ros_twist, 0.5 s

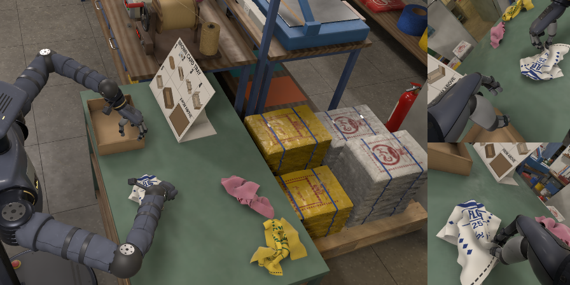R 542 -67 879, -7 13 -99, 72 69 4, 0, tips 18 34 125, 23 50 126, 7 48 126, -10 43 56, -22 42 51. L 498 194 992, -12 -5 -99, -90 42 9, 50, tips 15 -14 124, 24 -80 126, 6 -80 125, -10 -40 66, -21 -39 60. Base. Camera 226 -1037 2270, 33 62 -72, 93 -36 11

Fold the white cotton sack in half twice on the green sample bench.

right_twist: {linear: {x: 0.031, y: 0.016, z: -0.002}, angular: {x: -0.03, y: -0.07, z: 0.71}}
right_gripper: {position: 0.000}
right_thumb: {thumb_x: 0.000, thumb_y: 0.000, thumb_z: 0.000}
right_index: {index_x: 0.000, index_y: 0.000, index_z: 0.000}
right_middle: {middle_x: 0.000, middle_y: 0.000, middle_z: 0.000}
right_ring: {ring_x: 0.000, ring_y: 0.000, ring_z: 0.000}
right_little: {little_x: 0.000, little_y: 0.000, little_z: 0.000}
left_twist: {linear: {x: 0.000, y: 0.000, z: 0.000}, angular: {x: 0.00, y: 0.00, z: 0.00}}
left_gripper: {position: 0.051}
left_thumb: {thumb_x: 0.000, thumb_y: 0.000, thumb_z: 0.000}
left_index: {index_x: 0.000, index_y: 0.000, index_z: 0.000}
left_middle: {middle_x: 0.000, middle_y: 0.000, middle_z: 0.000}
left_ring: {ring_x: 0.000, ring_y: 0.000, ring_z: 0.000}
left_little: {little_x: 0.000, little_y: 0.000, little_z: 0.000}
cmd_vel: {linear: {x: 0.000, y: 0.000}, angular: {z: 0.000}}
